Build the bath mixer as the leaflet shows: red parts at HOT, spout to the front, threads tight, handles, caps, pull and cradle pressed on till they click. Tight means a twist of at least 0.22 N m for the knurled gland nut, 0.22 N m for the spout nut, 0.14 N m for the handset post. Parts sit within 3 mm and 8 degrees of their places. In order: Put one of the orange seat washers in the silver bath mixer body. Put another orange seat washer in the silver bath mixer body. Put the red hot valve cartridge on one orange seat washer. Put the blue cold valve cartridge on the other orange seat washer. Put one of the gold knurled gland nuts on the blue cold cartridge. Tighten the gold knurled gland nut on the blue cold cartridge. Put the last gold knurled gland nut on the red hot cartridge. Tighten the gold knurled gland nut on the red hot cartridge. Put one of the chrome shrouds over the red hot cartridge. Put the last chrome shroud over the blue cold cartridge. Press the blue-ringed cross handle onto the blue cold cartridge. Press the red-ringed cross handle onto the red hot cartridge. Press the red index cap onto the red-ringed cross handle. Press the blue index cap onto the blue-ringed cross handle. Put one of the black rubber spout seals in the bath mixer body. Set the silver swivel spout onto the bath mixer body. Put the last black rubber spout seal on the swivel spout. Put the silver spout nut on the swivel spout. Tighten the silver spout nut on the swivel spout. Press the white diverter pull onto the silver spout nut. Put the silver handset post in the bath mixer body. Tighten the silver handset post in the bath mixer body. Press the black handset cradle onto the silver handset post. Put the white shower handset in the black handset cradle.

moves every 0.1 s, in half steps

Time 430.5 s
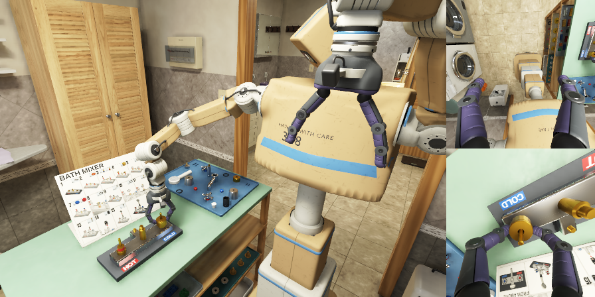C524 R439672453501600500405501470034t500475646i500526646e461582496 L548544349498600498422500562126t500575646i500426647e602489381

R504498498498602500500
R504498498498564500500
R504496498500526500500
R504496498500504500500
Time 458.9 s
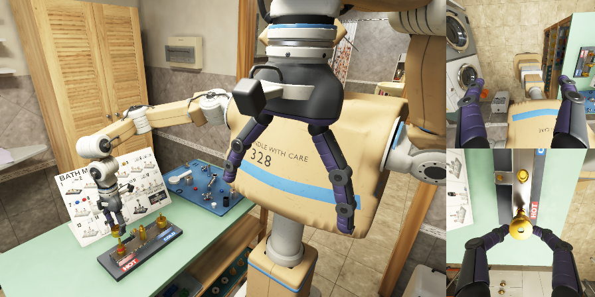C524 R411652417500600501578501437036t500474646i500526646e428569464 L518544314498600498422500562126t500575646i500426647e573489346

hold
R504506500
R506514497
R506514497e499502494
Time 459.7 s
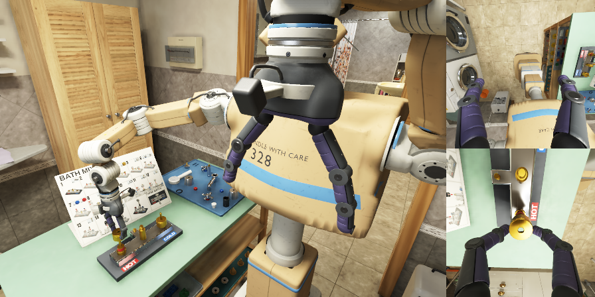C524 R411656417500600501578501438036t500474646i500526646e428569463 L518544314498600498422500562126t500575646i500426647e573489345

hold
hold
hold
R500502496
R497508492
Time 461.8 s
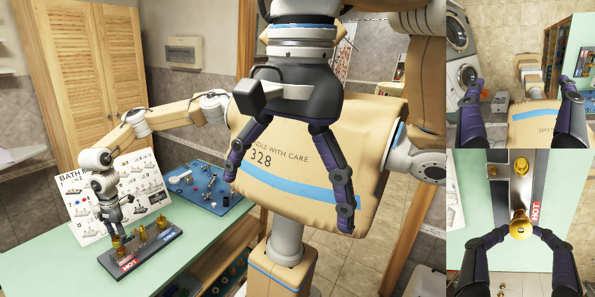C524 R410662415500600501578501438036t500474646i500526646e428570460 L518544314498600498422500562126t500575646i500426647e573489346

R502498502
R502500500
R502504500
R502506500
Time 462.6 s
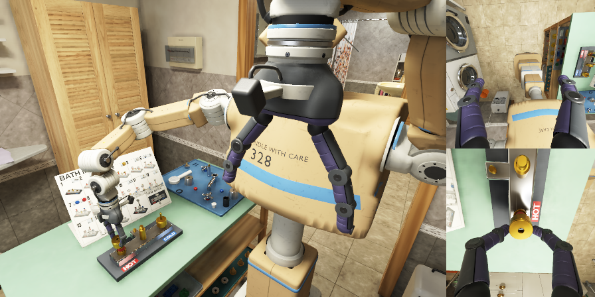C524 R410663415500600501578501438035t500474646i500526646e428571460 L518544314498600498422500562126t500575646i500426647e573489346

hold
hold
R502492502
R502490502
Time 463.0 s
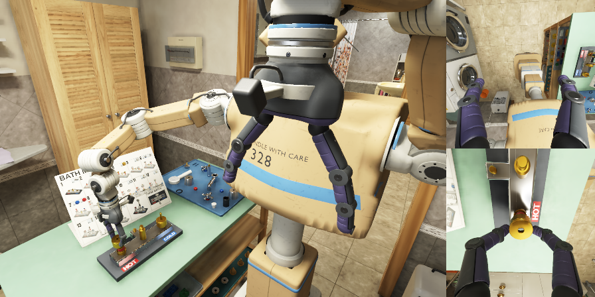C524 R410662415500600501578501438035t500474646i500526646e428571460 L518544314498600498422500562126t500575646i500426647e573489346

R502490500
hold
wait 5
R504496502
R504498503
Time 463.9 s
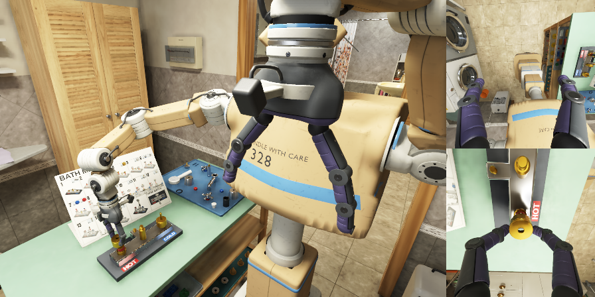C524 R410662415500600501578501438035t500474646i500526646e428571460 L518544314498600498422500562126t500575646i500426647e573489346

R506500503
R506504501
R504506500
R504506498
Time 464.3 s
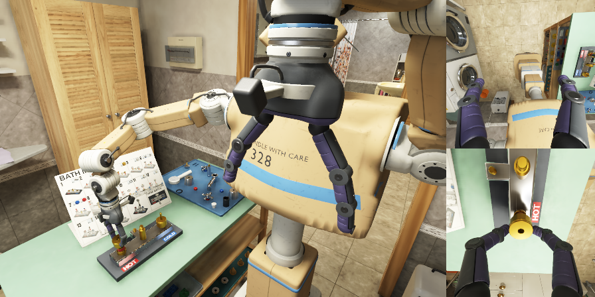C524 R410663415500600501578501437035t500474646i500526646e428571460 L519544314498600498422500562126t500575646i500426647e573489346

R504494500
hold
hold
hold
hold
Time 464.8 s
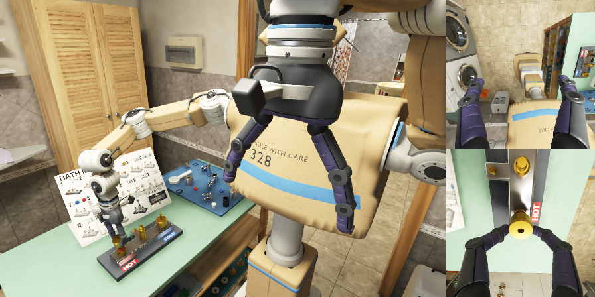C524 R411663415500600501578501438035t500474646i500525646e428571460 L518544314498600498422500562126t500575646i500426647e573489346

hold
R502486500
R502476500
R502472500
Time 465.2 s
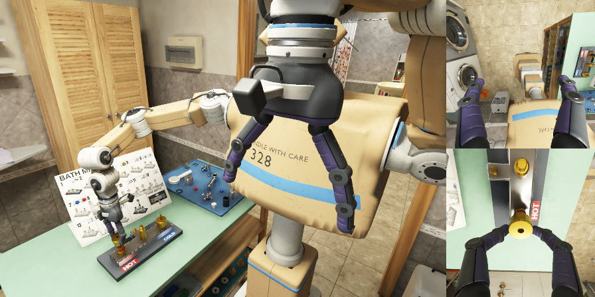C524 R410660415500600501578501437035t500474646i500525646e428570461 L518544314498600498422500562126t500575646i500426647e573489346

R504476502
hold
hold
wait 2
R504494500
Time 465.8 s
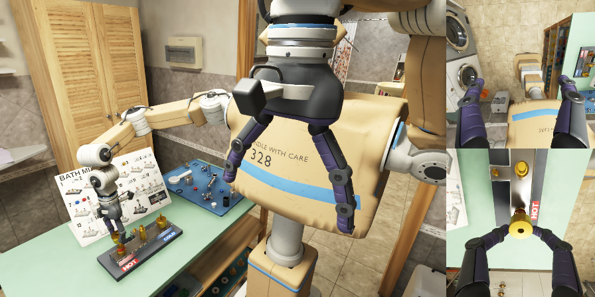C524 R410658415500600501578501437035t500474646i500525646e428569461 L518544314498600498422500562126t500575646i500426647e573489346

hold
hold
hold
R503504506
R505510509
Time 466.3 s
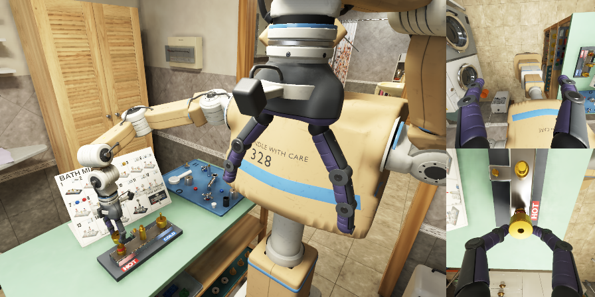C524 R411659416500600501578501437035t500474646i500525646e428569461 L518544314498600498422500562126t500575646i500426647e573489346

R505512507
R504508503
R504504502
hold
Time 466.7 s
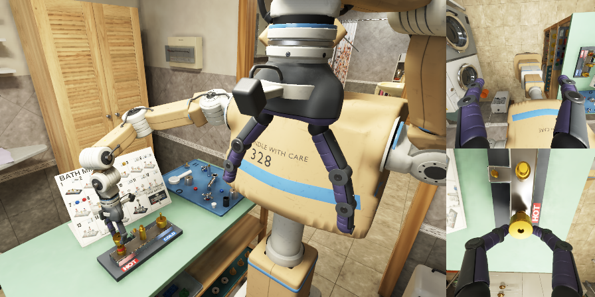C524 R411662416500600501578501438035t500474646i500525646e428570462 L518544314498600498422500562126t500575646i500426647e573489346

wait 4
R504498500
R502500500
R502504500
R502506500
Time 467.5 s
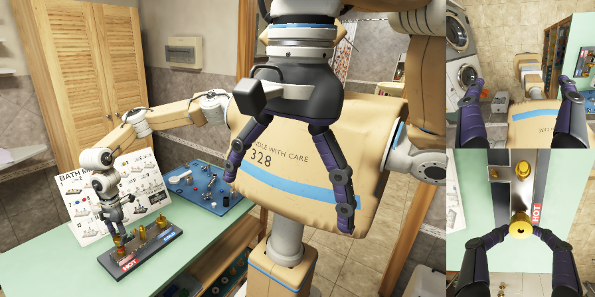C524 R411663416500600501578501437035t500474646i500525646e428571461 L518544314498600498422500562126t500575646i500426647e573489346

R502504500
R504504500
R504506502
R504508502
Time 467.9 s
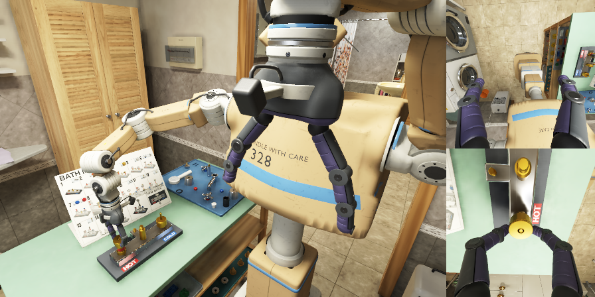C524 R411665416500600501578501438035t500474646i500525646e428572461 L518544314498600498422500562126t500575646i500426647e573489346

R502506502
R504506502
R504506502
R504506502
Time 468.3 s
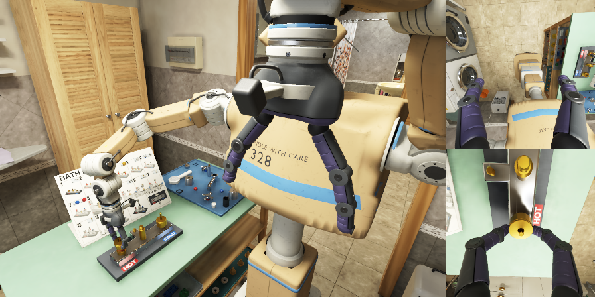C524 R411667416500600501578501437035t500474646i500525646e428573461 L518544314498600498422500562126t500575646i500426647e573489346

R504506500
R504506500
R502506500
R504506500
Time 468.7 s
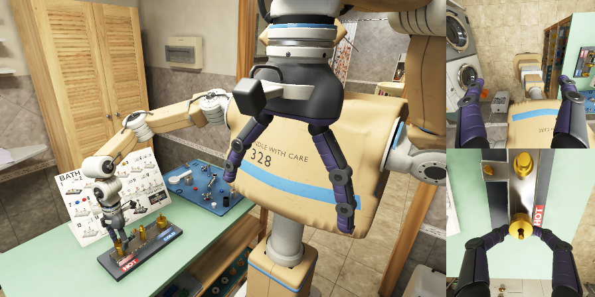C524 R411669416500600501578501437035t500474646i500525646e429574460 L518544314498600498422500562126t500575646i500426647e573489346

R504506502
R504504502
R504496500
R502494500
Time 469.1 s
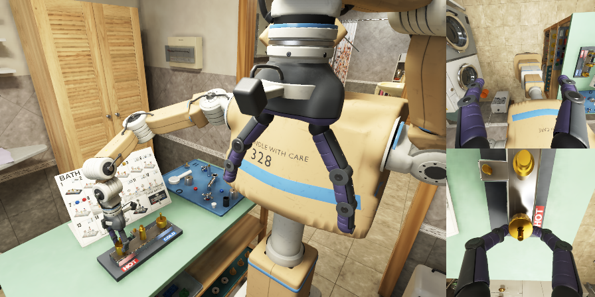C524 R411670416500600501578501438034t500474646i500525646e429574460 L518544314498600498422500562126t500575646i500426647e573489346

hold
hold
hold
hold
R504496502500504500500
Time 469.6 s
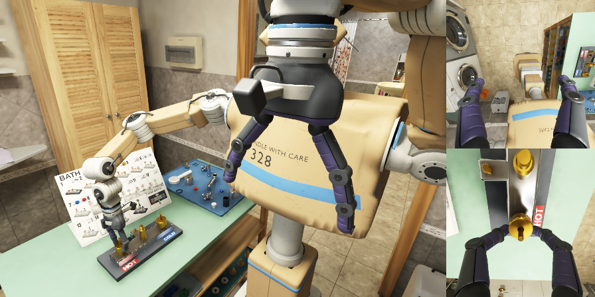C524 R411670416500600501578501438034t500474646i500525646e429574460 L518544314498600498422500562126t500575646i500426647e573489346

R504496502500520500500t500519493i500472488
R502496502500540500500t500523491i500467485
R502496502500570500500t500524491i500465485
R502498502500596500500i500466485
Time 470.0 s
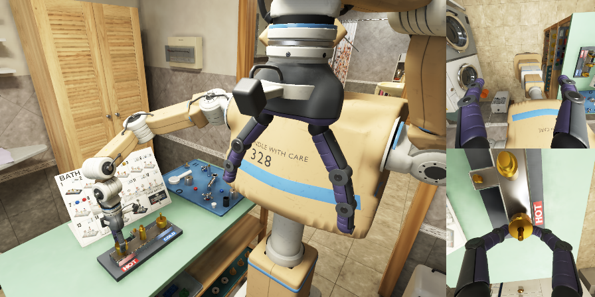C524 R411670417500600501556501417033t500475646i500525646e429575460 L518544314498600498422500562126t500575646i500426647e573489346

R502498504500608502500
R502498504500608502500
R502498504500610500500
R502498504500608500500
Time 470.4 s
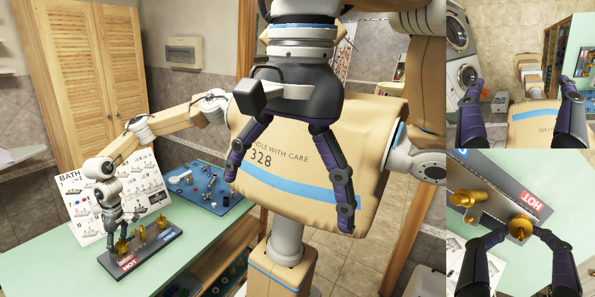C524 R410671417500600501480501402033t500475646i500525646e430577461 L518544314498600498422500562126t500575646i500426647e573489346

R504498503500610500500
R504498503500610500500
R508496501500610500500
R508494499500608500500e502504498
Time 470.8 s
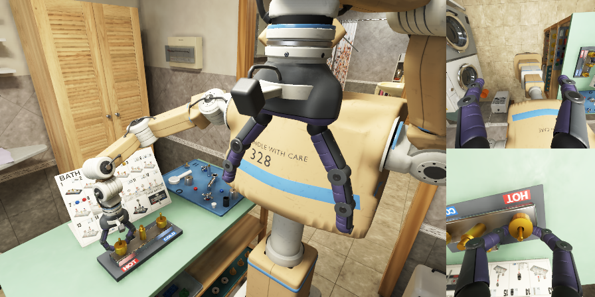C524 R410671419501600501415501447033t500475646i500525646e431580462 L518544314498600498422500562126t500575646i500426647e573489346

R508496499500610500500
R506496497498602500500
R506496497498564500500
R504496498500524500500
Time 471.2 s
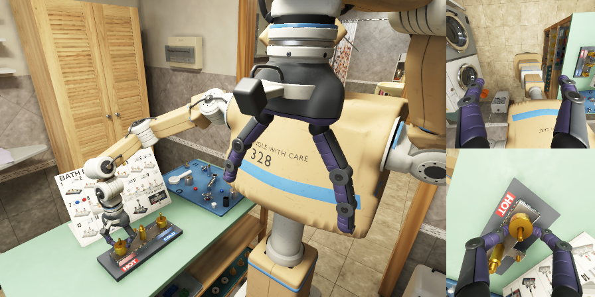C524 R411671419501600500401501512033t500475646i500525646e432581463 L519544314498600498422500562126t500575646i500426647e573489346

hold
hold
R502496496498494500500t500518494i500473490
R502496496498488500500t500506499i500490498
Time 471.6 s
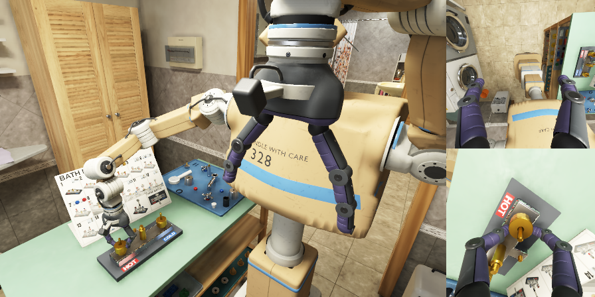C524 R411671419501600500401501513033t500475646i500525646e432581462 L518544314498600498422500562126t500575646i500426647e573489346

R501496494498474500500t500499500i500501500
R503496494500456500500t500497500i500503500
R503496494500428500500t500496500i500504500
R503496496500404500500t500493500i500506500
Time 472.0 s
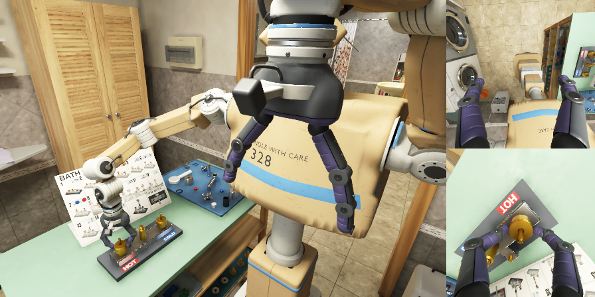C524 R411671418501600500402502481041t500471646i500529646e431580461 L518544313498600498422500562126t500575646i500426647e573489346

R502496500498394500500i500506500
R502496502498392500500i500504500
R502496502500394500500t500499500i500501500
R502496500500394502500
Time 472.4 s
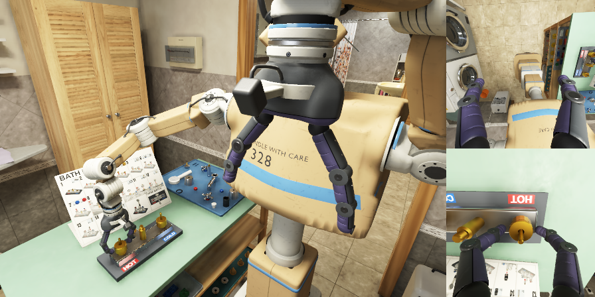C524 R411671418501600501443501418051t500466646i500534646e431579461 L518544314498600498422500562126t500575646i500426647e573489346

R504496500500392500500
R504496500500392500500
R502496500500394500500e493484493
R504496502500394500500
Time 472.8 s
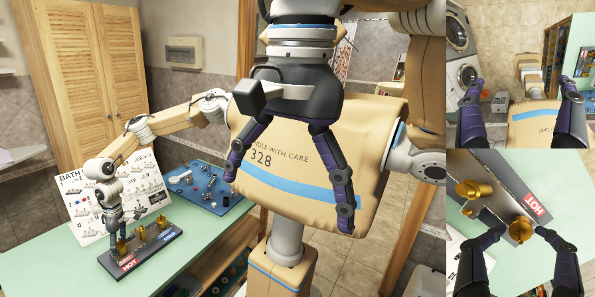C524 R411671417500600501519501402051t500466646i500533646e430576461 L518544314498600498422500562126t500575646i500426647e573489346

R502496502500392500500
R502498502500394500500
R502496502500394500500
R504496502500394500500
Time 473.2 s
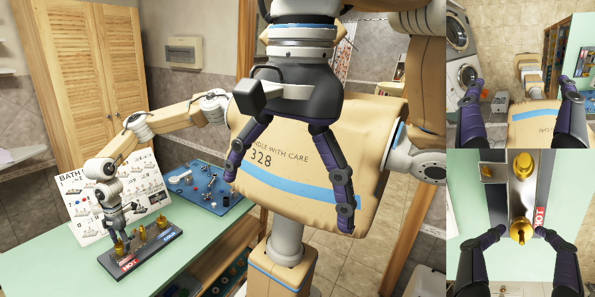C524 R411671417500600501583501444051t500466646i500533646e429574460 L518544314498600498422500562126t500575646i500426647e573489346

R504496502500394500500t500507499i500491499
R504496500498400500500t500502500i500498500
R504496500498438500500t500509498i500487497
R504496500500476502500t500499501i500502501
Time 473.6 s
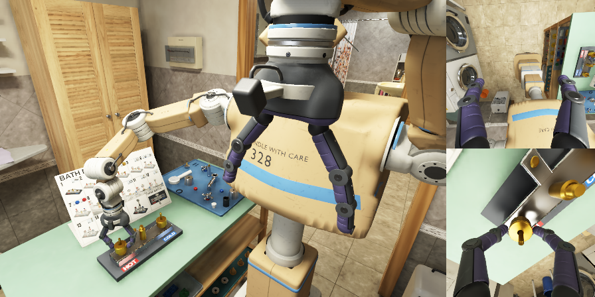C524 R412671417500600500600500507040t500471645i500528646e428573460 L518544314498600498422500562126t500575646i500426647e573489346

R502496500t500498501
Rt500496501i500505502
R502496502500502500500t500505500i500496500
R504496502500506500500
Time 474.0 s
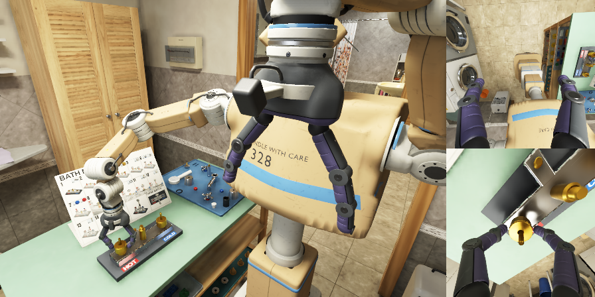C524 R411671417499600500600501509044t500470646i500530647e428573460 L518544314498600498422500562126t500575646i500426647e573489346

R504496500500514500500i500494500
R504498500500530500500t500501500i500499500
R504498502500548500500t500510497i500486496
R504498502500574500500t500519493i500473490
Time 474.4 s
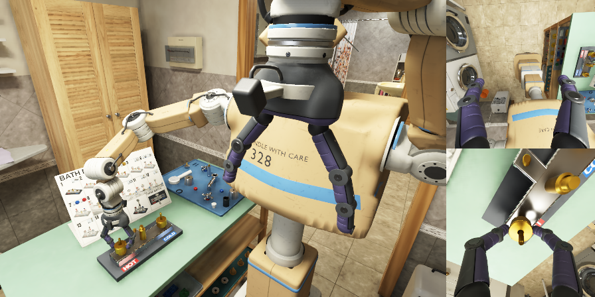C524 R411671417499600500599501487038t500473646i500527647e429574460 L518544314498600498422500562126t500575646i500426647e573489346

R502496500500592500500t500526490i500465484
R502496500500602500500
R502496500500604500500i500465485
R504496500500604500500
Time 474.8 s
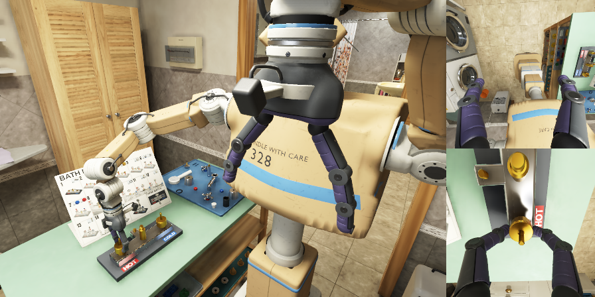C524 R411671417500600501566501425035t500475646i500526646e429576461 L518544314498600498422500562126t500575646i500426647e573489346

R504496500500606500500e502506498
R502496500500604500500
R502496500500606500500
R502496502500604502500
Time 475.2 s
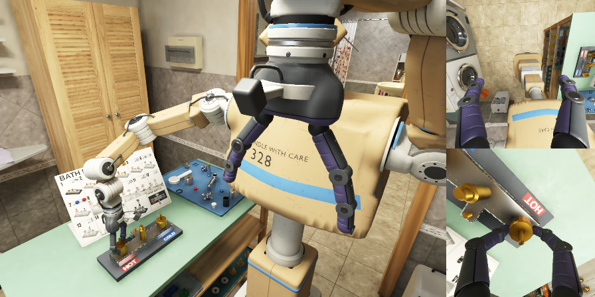C524 R411671417501600501494501400035t500475646i500526646e430577461 L518544314498600498422500562126t500575646i500426647e573489346

R502496502500604502500
R502496502500604500500
R502496502500606500500
R502496502500604500500
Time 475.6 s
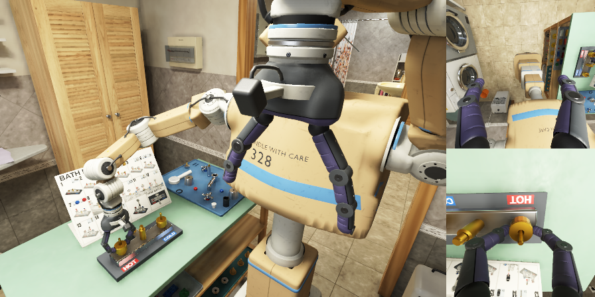C524 R411671417501600500426501432035t500475646i500526646e431580461 L518544313498600498422500562126t500575646i500426647e573489346

R502496502500606500500e502506496
R502496502500608500500
R502496504500600500500
R502496504500560500500
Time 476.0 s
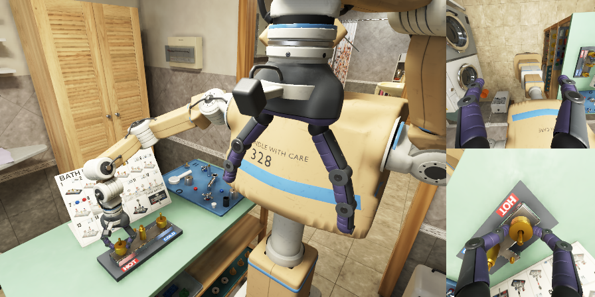C524 R411671418501600499400501503035t500475646i500526646e432581462 L518544314498600498422500562126t500575646i500426647e573489346

R502496504502522500500
hold
hold
R504496502500500500500
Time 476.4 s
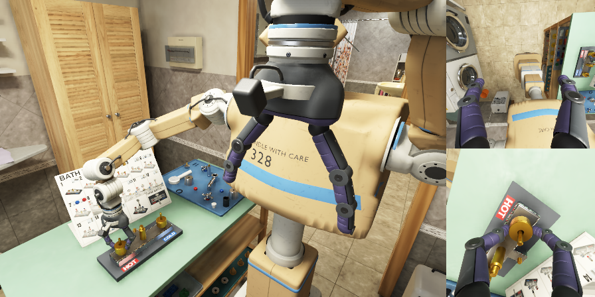C524 R411671418501600500401501513035t500475646i500526646e432581461 L518544313498600498422500562126t500575646i500426647e573489346

hold
hold
hold
R502496502500494500500t500521493i500470488
R502496504500488500500t500509498i500487497
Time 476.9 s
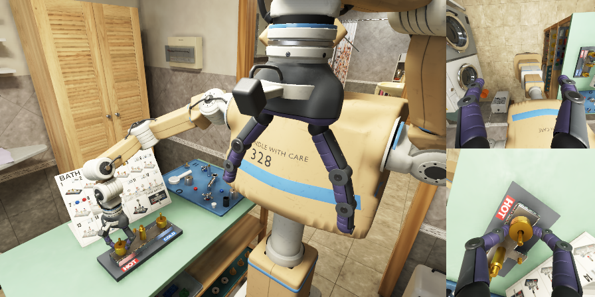C524 R411671417501600500401501512035t500474646i500526646e432581461 L518544314498600498422500562126t500575646i500426647e573489346

R502496504500474500500t500499500i500501500
R502496504500454500500t500498500i500503500
R502496504500426500500t500496500i500505500
R504496500500404500500t500494500i500507500
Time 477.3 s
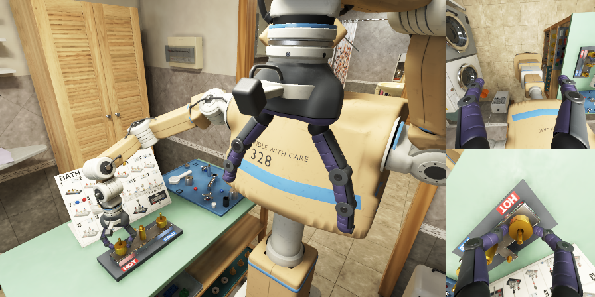C524 R411671418501600500402501479041t500471646i500529647e431581462 L518544314498600498422500562126t500575646i500426647e573489346

R504496500500396502500t500494500i500505500
R504496500500392500500t500496500
R504496500500392500500t500499500
R504496500500392500500
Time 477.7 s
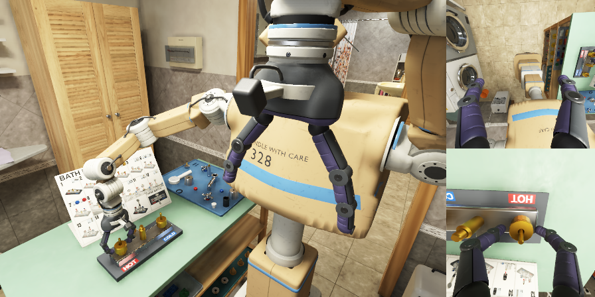C524 R411671418501600501445501416051t500466646i500533647e431579461 L518544314498600498422500562126t500575646i500426647e573489346

R504496500500394500500
R504496502500394500500
R502496502500392500500
R502496502500392500500
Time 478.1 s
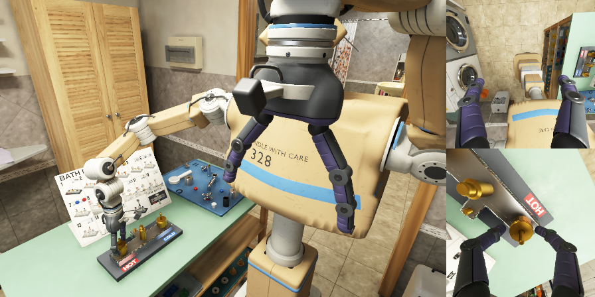C524 R411671417500600501521501402051t500466646i500533646e430577461 L518544314498600498422500562126t500575646i500426647e573489346

R502496500500392500500
R504496500500392500500e493486491
R504496500500394500500
R502496502500394500500
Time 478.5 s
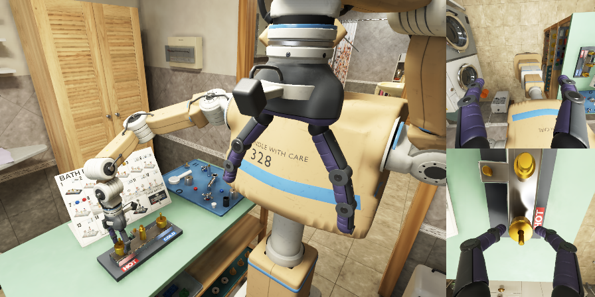C524 R411671417500600501584501446051t500466646i500533646e429575460 L518544314498600498422500562126t500575646i500426647e573489346

R502496502500392500500
R504496502500390500500
R504496500500394500500
R504496500500396500500
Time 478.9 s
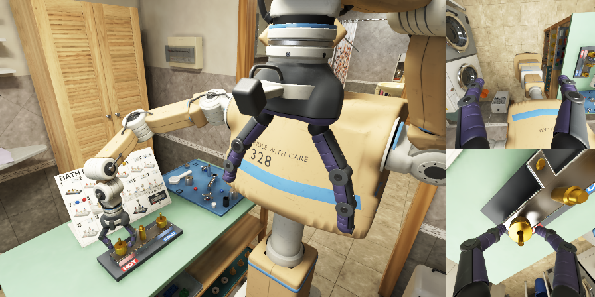C524 R412671417500600501597500523051t500466646i500533646e428573460 L518544314498600498422500562126t500575646i500426647e573489346

R502496500498394500500
R504498500498394500500
R504496500500392502500
R504496502500394502500
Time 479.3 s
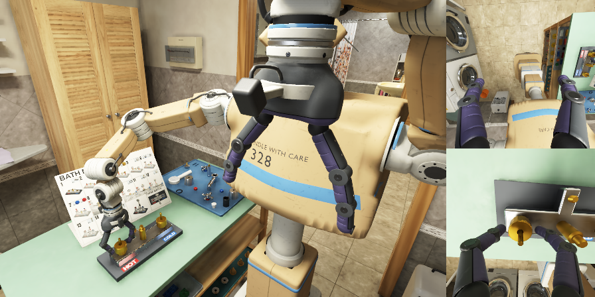C524 R412671417499600500552501585051t500466646i500533646e428572459 L518544314498600498422500562126t500575646i500426647e573489346

R502496502500394500500
R502496502500394500500t500501500i500499500
R504496500500394500500t500507498i500490498e497488492
R504496502500400500500t500501500i500499500
